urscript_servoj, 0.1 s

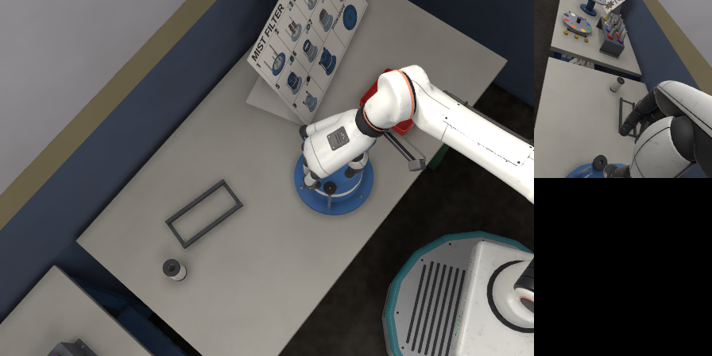R joints 23 -3 98 11 80 -90, 555 -77 1146, 0 0 -100, 82 58 0, 31, tips 22 30 176, 22 103 178, 9 62 105, -14 57 94, -31 55 84. Torso joints 461. Camera 474 298 2308, 18 -27 -95, -95 -29 -9
servoj([0.4082, -0.0485, 1.7129, 0.1975, 1.3917, -1.5674])
rq_move(196)
set_thumb([0.022, 0.030, 0.176])
set_index([0.022, 0.103, 0.178])
set_middle([0.009, 0.062, 0.105])
set_ring([-0.014, 0.057, 0.094])
set_little([-0.031, 0.055, 0.084])
set_torso([0.461])

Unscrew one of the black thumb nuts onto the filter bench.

servoj([0.4101, -0.0334, 1.7686, 0.2414, 1.3194, -1.5883])
rq_move(209)
set_thumb([0.022, 0.037, 0.175])
set_index([0.022, 0.095, 0.177])
set_ring([-0.014, 0.057, 0.093])
set_little([-0.030, 0.055, 0.085])
